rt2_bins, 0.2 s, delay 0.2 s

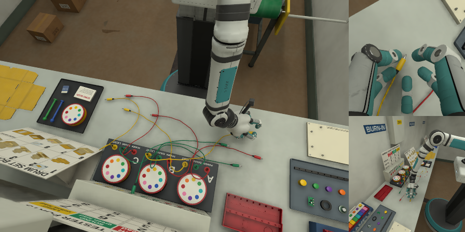R 490 333 59, -19 68 -70, 98 6 -21, 37, tips 0 -26 147, 25 -8 147, 15 21 147, -15 22 147, -25 -8 146. Base. Camera 808 116 819, -37 -15 -92, -24 97 -6

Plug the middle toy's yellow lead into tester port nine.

0 128 128 128 128 128 128 196 128 128 128 128 128 128 128 128 128 128 128 128 128 128 128 128 128 128
